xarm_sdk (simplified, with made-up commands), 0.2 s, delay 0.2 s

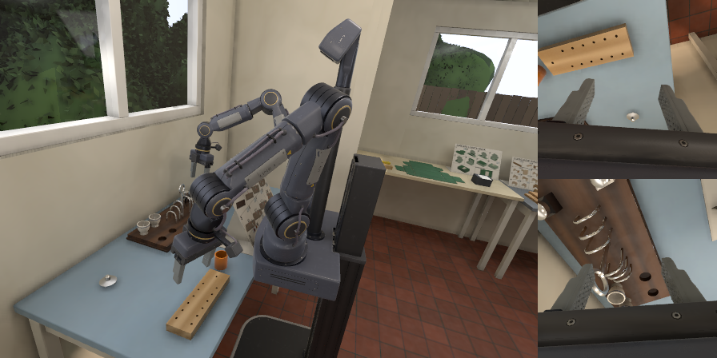R 523 -166 221, 6 13 -99, -91 41 0, 74. L 239 440 265, 23 -11 -97, 43 90 0, 71. Base. Camera -5 917 721, 17 -91 -37, -97 -23 11
right.set_servo_cartesian([523.5, -165.7, 221.2, 180.0, 8.2, -114.3])
right.set_gripper_position(576)
left.set_servo_cartesian([239.1, 439.5, 265.0, -179.9, 14.8, 154.6])
left.set_gripper_position(551)
base.move(0.0, 0.0, 0.0)

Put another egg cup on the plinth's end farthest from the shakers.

right.set_servo_cartesian([511.8, -260.5, 221.6, 179.9, 8.2, -126.7])
right.set_gripper_position(556)
left.set_servo_cartesian([238.7, 439.5, 265.0, -180.0, 14.8, 154.6])
